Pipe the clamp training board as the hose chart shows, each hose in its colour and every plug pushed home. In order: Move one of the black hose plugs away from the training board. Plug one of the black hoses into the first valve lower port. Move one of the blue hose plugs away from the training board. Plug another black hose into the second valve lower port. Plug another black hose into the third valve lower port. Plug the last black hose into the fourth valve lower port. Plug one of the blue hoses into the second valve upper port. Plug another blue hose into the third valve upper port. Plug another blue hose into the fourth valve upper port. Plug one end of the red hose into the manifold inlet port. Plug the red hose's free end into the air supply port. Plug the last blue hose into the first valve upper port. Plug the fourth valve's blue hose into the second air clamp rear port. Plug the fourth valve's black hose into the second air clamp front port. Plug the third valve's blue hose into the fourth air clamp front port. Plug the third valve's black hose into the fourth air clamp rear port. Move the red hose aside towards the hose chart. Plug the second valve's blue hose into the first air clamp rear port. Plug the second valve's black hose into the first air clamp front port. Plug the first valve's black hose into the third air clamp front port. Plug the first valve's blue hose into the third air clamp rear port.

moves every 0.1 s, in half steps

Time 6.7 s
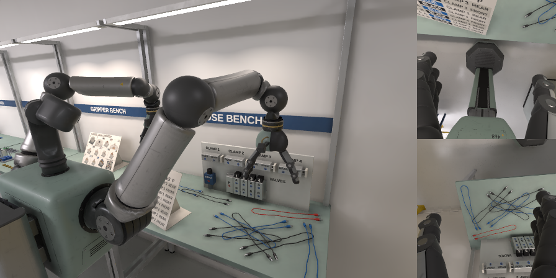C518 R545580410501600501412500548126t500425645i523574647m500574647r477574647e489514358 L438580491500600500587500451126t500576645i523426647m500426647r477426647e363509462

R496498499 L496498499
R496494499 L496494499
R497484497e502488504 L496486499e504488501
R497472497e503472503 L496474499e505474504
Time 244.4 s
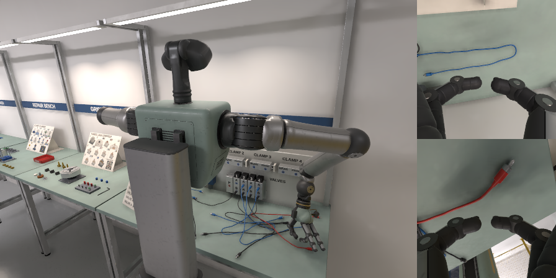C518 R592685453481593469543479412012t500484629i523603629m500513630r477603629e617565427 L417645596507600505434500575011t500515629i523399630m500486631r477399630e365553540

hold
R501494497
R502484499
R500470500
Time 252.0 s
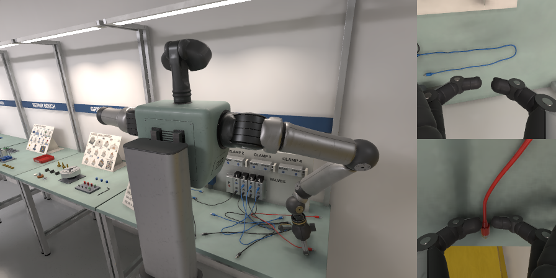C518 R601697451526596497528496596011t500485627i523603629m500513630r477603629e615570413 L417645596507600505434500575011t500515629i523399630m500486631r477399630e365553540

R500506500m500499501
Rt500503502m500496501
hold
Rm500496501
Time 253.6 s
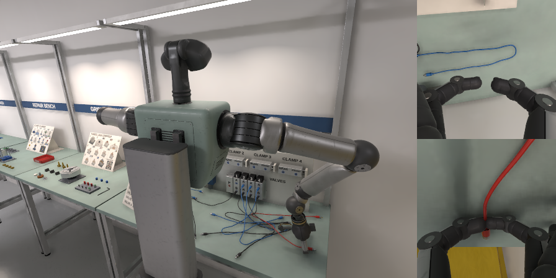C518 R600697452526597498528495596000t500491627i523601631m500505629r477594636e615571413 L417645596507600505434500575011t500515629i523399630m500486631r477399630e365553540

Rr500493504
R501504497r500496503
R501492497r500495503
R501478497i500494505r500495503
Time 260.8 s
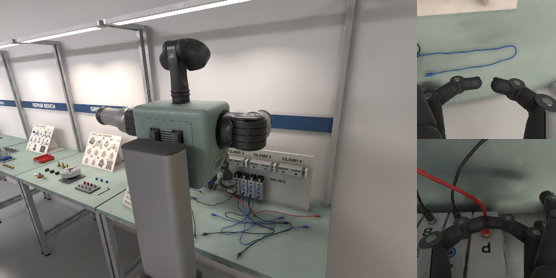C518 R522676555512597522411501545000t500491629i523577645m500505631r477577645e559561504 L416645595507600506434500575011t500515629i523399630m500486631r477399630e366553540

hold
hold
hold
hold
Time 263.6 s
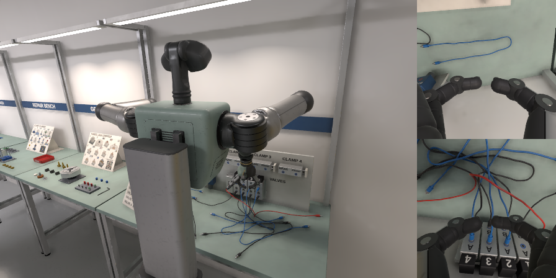C518 R547653512505600507404503528011t500485629i523603629m500514631r477600632e596538479 L417626597507600506434500575011t500515629i523399630m500486631r477399630e365547539

R564472429500490504500e576498397
R567472431503490505500e572506381
R571474434507490508500e569514355
R575474437511490508500e557516337
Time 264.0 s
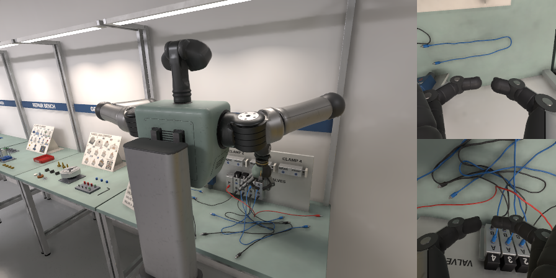C518 R562647498500599510402498520011t500485629i523603629m500514631r477600632e613539451 L417626597507600506434500575011t500515629i523399630m500486631r477399630e365547539

R574474439511490508500e538514331
R571474439512492509500
R568472436511494508500
R565472431509494504500
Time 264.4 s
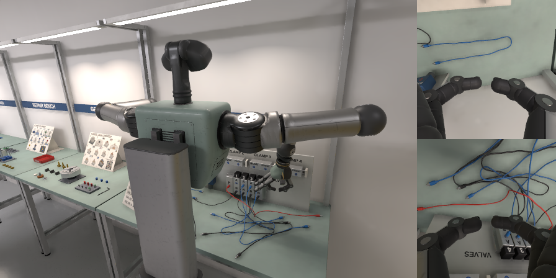C518 R577641484492598519401490513011t500485629i523603629m500514631r477600632e617544411 L418625597507600506434500575011t500515629i523399630m500486631r477399630e365547539

R559472429
R555470425500498500500
R548468421
R545466419495500496500e455528413
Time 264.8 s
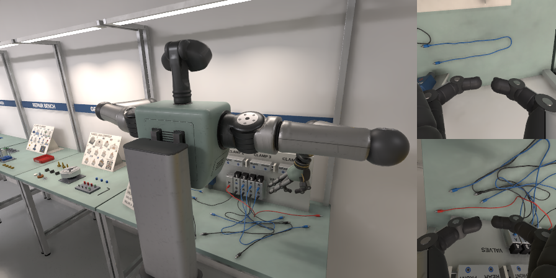C518 R589635468491597522401488510011t500485629i523603629m500514631r477600632e608554382 L418625597507600506434500575011t500515629i523399630m500486631r477399630e365547539

R541466416492502493500e459512433
R536466415489504492500e462496443
R531468419489504492500e465474448
R529470423489504492500e465454453
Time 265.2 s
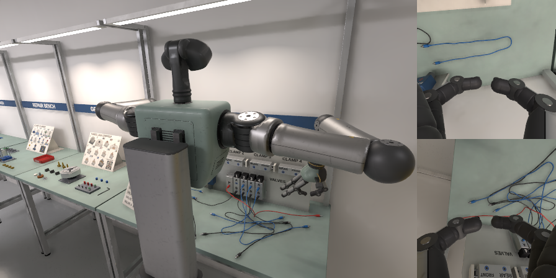C518 R597628450496599516401494513011t500485629i523603629m500514631r477600632e598554367 L418625597507600506434500575011t500515629i523399630m500486631r477399630e365547539

R525472429490504494500e466452459
R523474437493502495500e465456465
R518480449493502495500e473462471
R513486461494502497500e482470483
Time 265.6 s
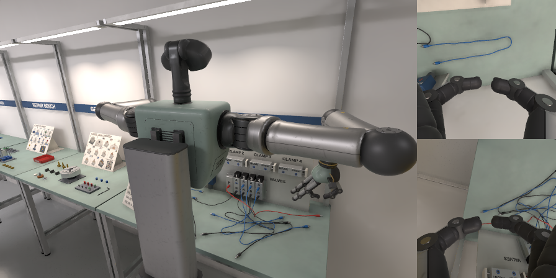C518 R603622436500599510401499515011t500485629i523603629m500514631r477600632e590544358 L418625597507600506434500575011t500515629i523399630m500486631r477399630e365547539

R508492477e489478492
R504496491
hold
hold
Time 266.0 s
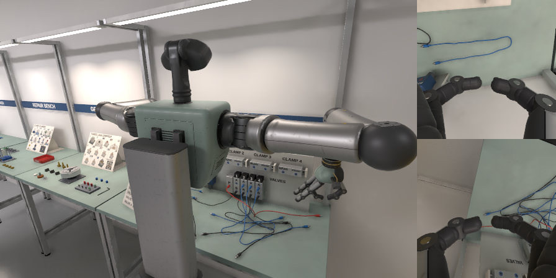C518 R604621433501600509401500515011t500485629i523603629m500514631r477600632e588541357 L418625597507600506434500575011t500515629i523399630m500486631r477399630e365547539

hold
hold
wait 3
B500502500
B500512499
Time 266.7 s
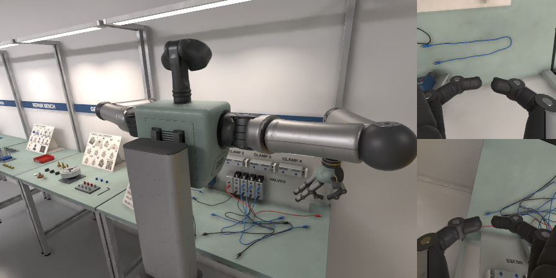C518 R604621433501600509401500515011t500485629i523603629m500514631r477600632e588541357 L418625597507600506434500575011t500515629i523399630m500486631r477399630e365547540

L497500499 B499526498
B498537498
B498538498
B499530498
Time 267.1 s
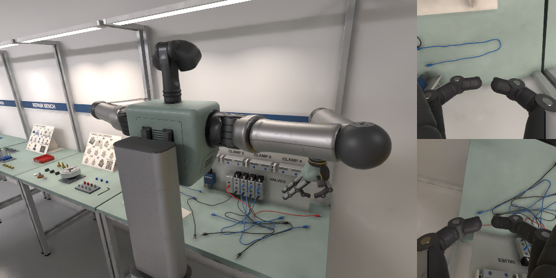C518 R591621439501600509401500516011t500485629i523603629m500514631r477600632e575541363 L406626603507600506435500576011t500515629i523399630m500486631r477399630e353547546

B500515499
hold
hold
hold
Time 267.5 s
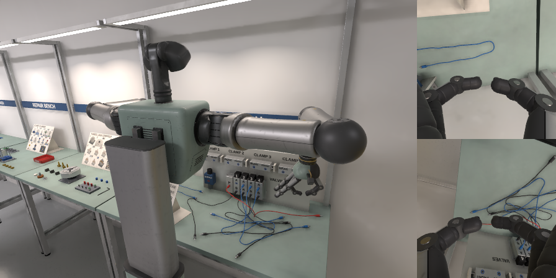C518 R588621440501600509401500516011t500485629i523603629m500514631r477600632e571541364 L403625605507600506435500576011t500515629i523399630m500486631r477399630e350547549

hold
hold
hold
hold
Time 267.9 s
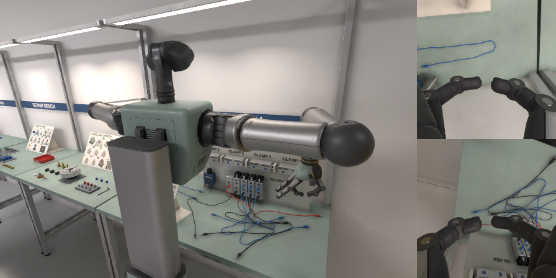C518 R587621440501600509401500516011t500485629i523603629m500514631r477600632e572541364 L403626605507600506435500576011t500515629i523399630m500486631r477399630e350547548

hold
hold
R510510501503498501500
R512516509507496501500e501494502
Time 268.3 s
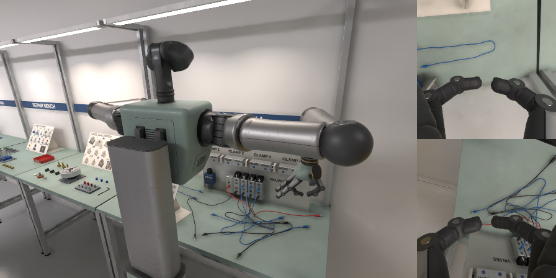C518 R589622441501600510401499515011t500485629i523603629m500514631r477600632e572541365 L403625605507600506435500576011t500515629i523399630m500486631r477399630e350547548

R517524518510492501500e503484505
R523532526513490502500e509480511
R536544535518488504500e514488513 L497500499
R544556542523484505500
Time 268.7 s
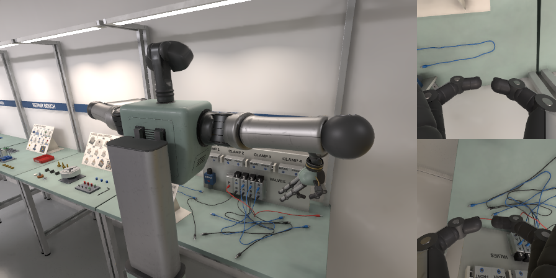C518 R594629447498598519400496508011t500485629i523603629m500514631r477600632e574538367 L403626605507600506435500576011t500515629i523399630m500486631r477399630e350546548

R548562545523482505500
R547560547521482505500
R546560550520482503500
R543562554520482503500
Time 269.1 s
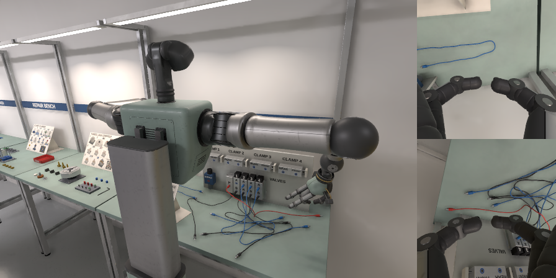C518 R605643458490594533401492493011t500485629i523603629m500514631r477600632e582543374 L403626605507600506435500576011t500515629i523399630m500486631r477399630e350546548

R541562553517482502500
R541564553514480501500
R539564554514480501500
R539562554513480502500
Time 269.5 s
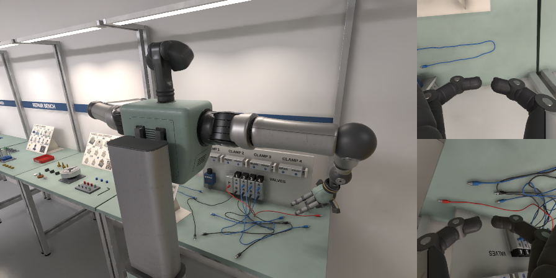C518 R614657471483589542403492477011t500485629i523603629m500514631r477600632e591550388 L403626605507600506435500576011t500515629i523399630m500486631r477399630e350546548

R538560557511478503500
R537560559510478501500
R534556561506476499500
R530552563503472498500
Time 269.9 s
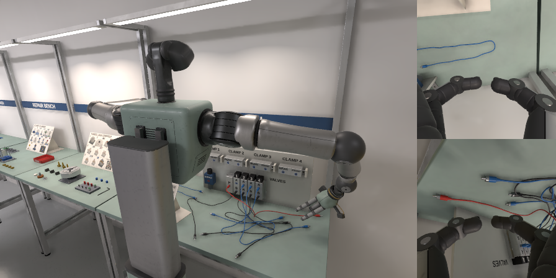C518 R623670484473586544409492459011t500485629i523603629m500514631r477600632e598562408 L403626605507600506435500576011t500515629i523399630m500486631r477399630e350546548

R526544563501470497500
R523536563495470496500
R519528563493470492500
R513522561491470489500e483524635
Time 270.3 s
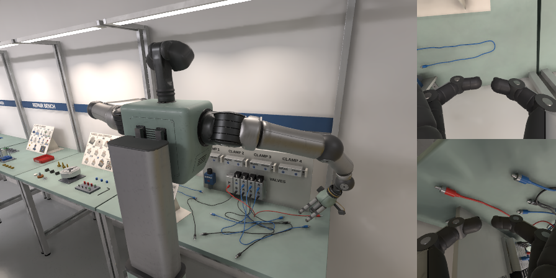C518 R628679498466587535421493439011t500485629i523603629m500514631r477600632e599572436 L403626605507600506435500576011t500515629i523399630m500486631r477399630e350546548

R510520551490472490500e471520626
R509520541492478490500e464530609
R506524524496486493500e466536574
R500528509e469538547
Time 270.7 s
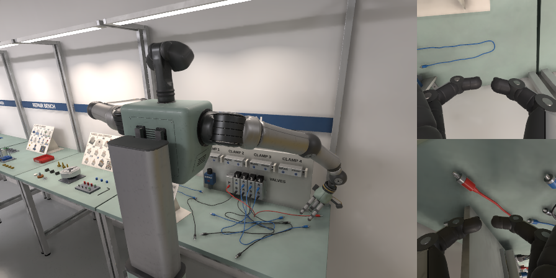C518 R630685507466591525432494427011t500485629i523603629m500514631r477600632e593577458 L403626606507600506435500576011t500515629i523399630m500486631r477399630e350547548

R499518498e482526521
Re492512507
hold
hold
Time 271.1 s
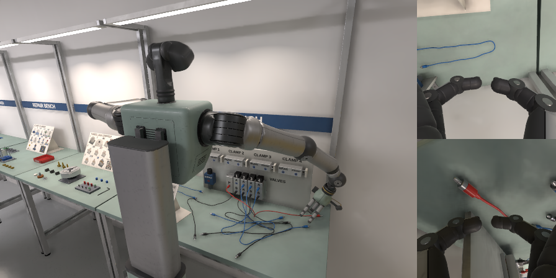C518 R630687507466591524432494427011t500485629i523603629m500514631r477600632e591580460 L403626605507600506435500576011t500515629i523399630m500486631r477399630e350547548

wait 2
R496498497
R495496498
R496496497
hold
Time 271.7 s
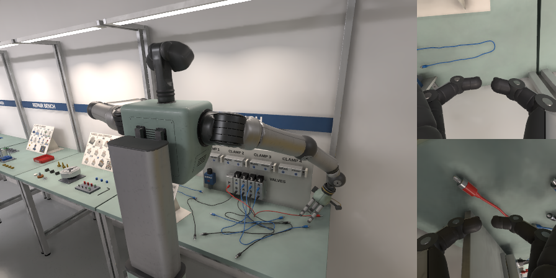C518 R630687508466591524432495427011t500485629i523603629m500514631r477600632e591580460 L403626605507600506435500576011t500515629i523399630m500486631r477399630e350547548

hold
hold
R500506496500494500500
R503514494500490500500
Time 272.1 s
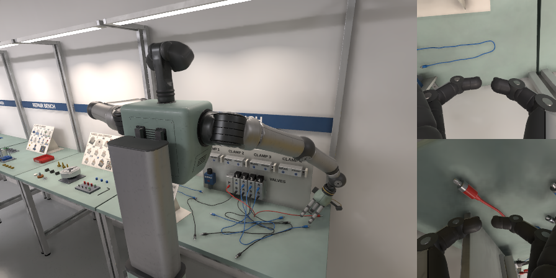C518 R631688507466591523434494425011t500485629i523603629m500514631r477600632e590581461 L403626605507600506435500576011t500515629i523399630m500486631r477399630e350547548

R503520496500490500500
R501522497500494500500
R498520497
R497514495502500499500
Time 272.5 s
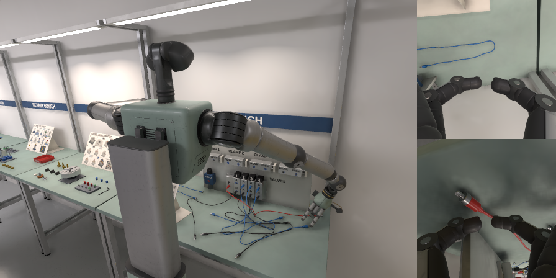C518 R631693507464591521437494422011t500485629i523603629m500514631r477600632e583591465 L403626605507600506435500576011t500515629i523399630m500486631r477399630e350547548

R498512497
R498510497
hold
hold
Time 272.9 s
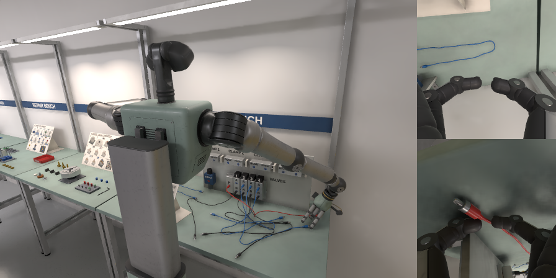C518 R631695507465591522437494422011t500485629i523603629m500514631r477600632e582594464 L403626605507600506435500576011t500515629i523399630m500486631r477399630e350547548

Rt500501500m500498500r500503497
Rt500504500m500495500
Rm500495500
Rt500504500m500495500r500503497
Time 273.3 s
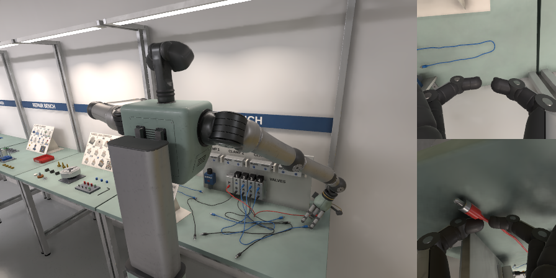C518 R631695507465591522437494422004t500488628i523603629m500510631r477599632e582594464 L403626605507600506435500576011t500515629i523399630m500486631r477399630e350547548

Rt500504501m500495500
Rm500495500
Rt500504500m500494499
Rt500504500m500494499
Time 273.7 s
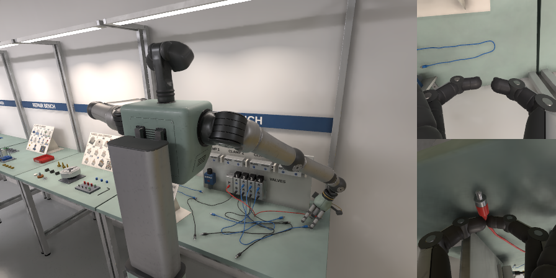C518 R631695507465591522437495422000t500490629i523603629m500507632r477599633e582594464 L403626605507600506435500576011t500515629i523399630m500486631r477399630e350547548

Rt500505500m500493499
Rt500503498m500493496r500503497
Rt500508494i500497503m500485490r500501499
Rt500513490i500494505m500479483r500498502
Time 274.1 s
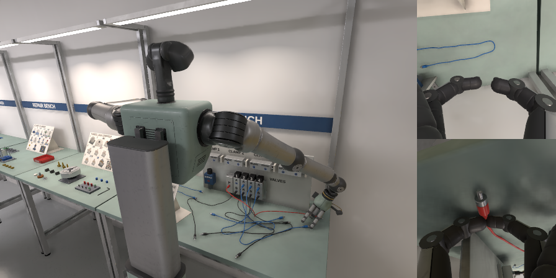C518 R631695507465591522437495422000t500491630i523602630m500506632r477598634e582594464 L403626605507600506435500576011t500515629i523399630m500486631r477399630e350547548

Ri500492506m500478483r500495504
Rr500495504
Ri500494505r500495504
Ri500494505r500496503
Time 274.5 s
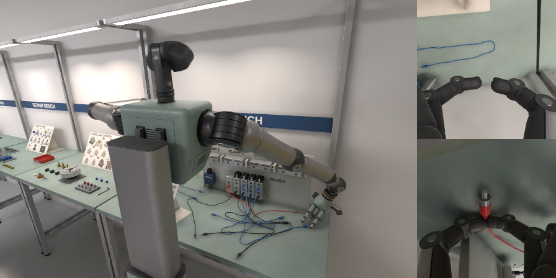C518 R631695507465591521437494422000t500491630i523599632m500505632r477592638e582594464 L403626605507600506435500576011t500515629i523399630m500486631r477399630e350547548

Rr500497502
hold
Ri500494505r500498501
Rr500498501
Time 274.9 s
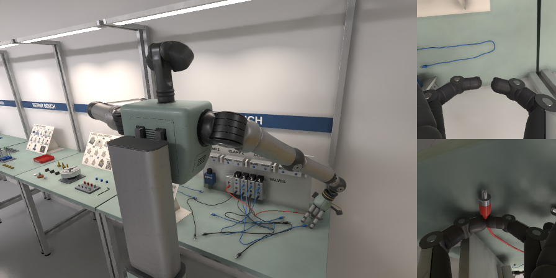C518 R631695507465591521437494422000t500491630i523599633m500505632r477589640e582594464 L403626605507600506435500576011t500515629i523399630m500486631r477399630e350547548

Rr500497502
Ri500492506r500496502
Ri500491506
Rr500498501
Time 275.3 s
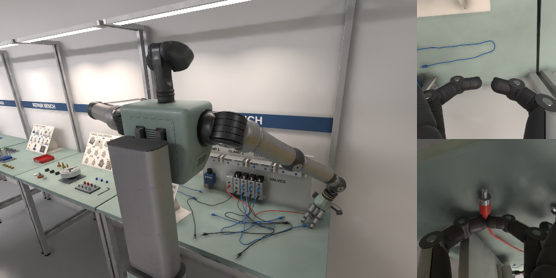C518 R631695507464591521437493422000t500491630i523598633m500505632r477585642e582594464 L403626605507600506435500576011t500515629i523399630m500486631r477399630e350547548

Ri500494505r500497501
Ri500494505
Rr500497501
Rr500496502
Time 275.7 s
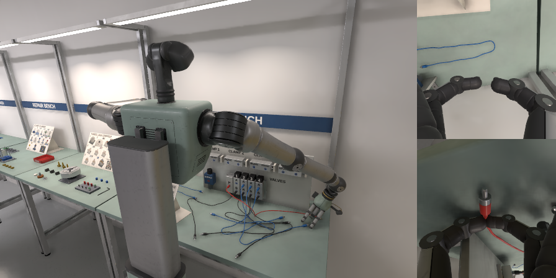C518 R631695507464591521437493422000t500491630i523598634m500505632r477581644e582594464 L403626605507600506435500576011t500515629i523399630m500486631r477399630e350547548

Ri500491506r500496502
hold
Ri500492506
Ri500494505
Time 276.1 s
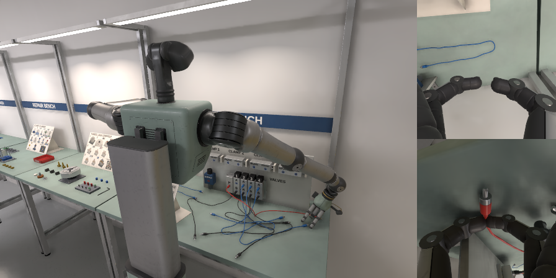C518 R631695507464591521437493422000t500491630i523597634m500505632r477578645e582594464 L403626605507600506435500576011t500515629i523399630m500486631r477399630e350547548

hold
Ri500492506
Ri500492506
hold
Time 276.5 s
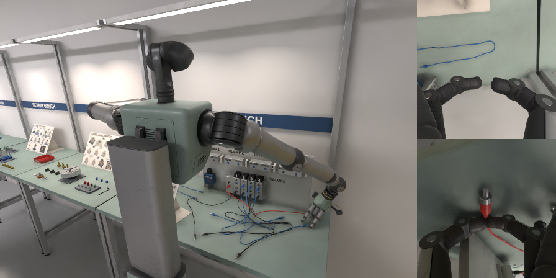C518 R631695507464591521437493422000t500491630i523596635m500505632r477578645e582594464 L403626605507600506435500576011t500515629i523399630m500486631r477399630e350547548

hold
hold
hold
hold
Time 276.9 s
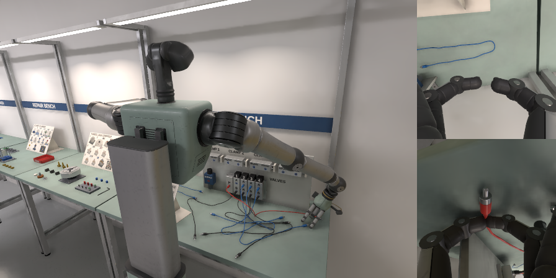C518 R631695507464591521437493422000t500491630i523596635m500505632r477578645e582594464 L403626605507600506435500576011t500515629i523399630m500486631r477399630e350547548

hold
R499500498
R495490491500498500500e514476501
R491478480496498500500e527456499
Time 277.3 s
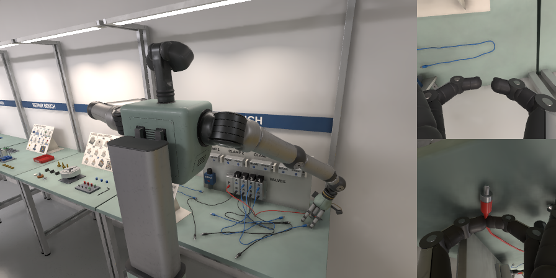C518 R630693506464591519438492422000t500491630i523592638m500505632r477578645e583591465 L403626605507600506435500576011t500515629i523399630m500486631r477399630e350547548

R485462469490498503500e536438491
R479448459487496505500e541428484
R472436449487492505500e547418465
R465428441489488504500e546416447
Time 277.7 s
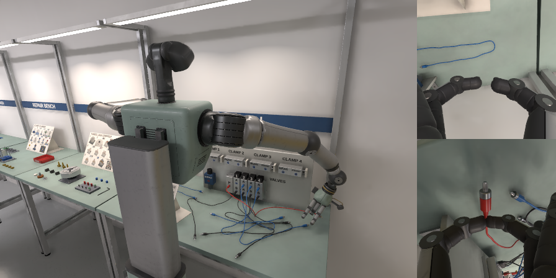C518 R625682497461591510442484420000t500491630i523589640m500505632r477578645e593575459 L403626605507600506435500576011t500515629i523399630m500486631r477399630e350547548

R462430439491486505500
R460432440493486504500
R458434441494484501500
R457436444496482500500
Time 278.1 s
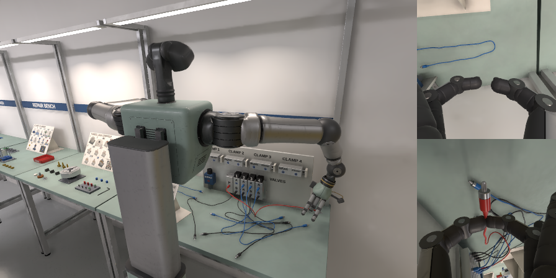C518 R617668484459591502451480415000t500491630i523589640m500505632r477578645e601559442 L403626605507600506435500576011t500515629i523399630m500486631r477399630e350547548

R454442441497482499500
R450448439497482499500
R447462433497480499500
R443476431497478499500
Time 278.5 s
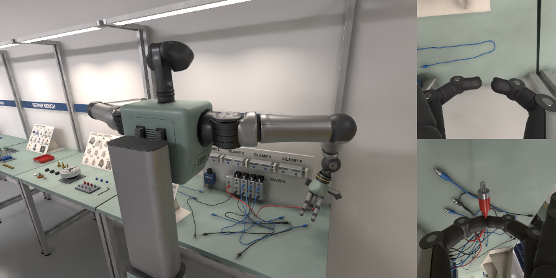C518 R605659471461592494464479409000t500491630i523589640m500505632r477578645e602551424 L403626605507600506435500576011t500515629i523399630m500486631r477399630e350547548

R441492430499478498500t500512492m500481486
R442508432500478500500t500508494i500499500m500486491r500499500
R443520433500478500500t500507495m500488492
R444530435497480499500m500488493
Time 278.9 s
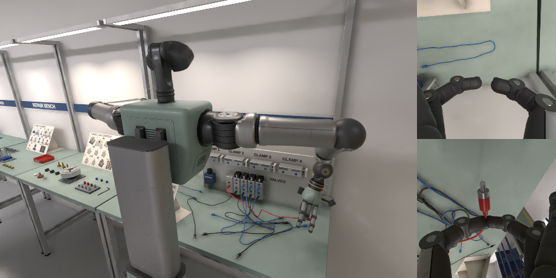C518 R593661456464593488479479404000t500491630i523587641m500505632r477577645e600552410 L403626605507600506435500576011t500515629i523399630m500486631r477399630e350547548

R446540436497478499500i500496502
R452546442500478500500i500494503r500501500
R460556449502478499500e495522491
R474568457502476499500i500495502e500526509
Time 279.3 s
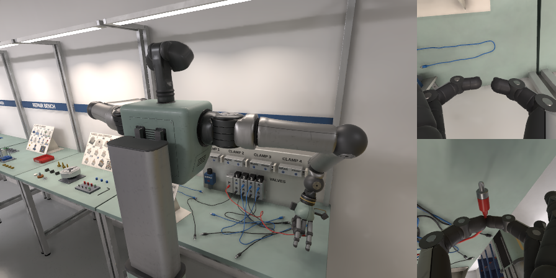C518 R583673444468593482496479402000t500491630i523582643m500505632r477578645e598555405 L403626605507600506435500576011t500515629i523399630m500486631r477399630e350547548

R495578471500476500500i500496502m500487492e507532537
R512580489500478500500t500509494i500496502m500486490
R522572499500482500500t500510493m500484488
R529560502502486499500t500511492m500482487
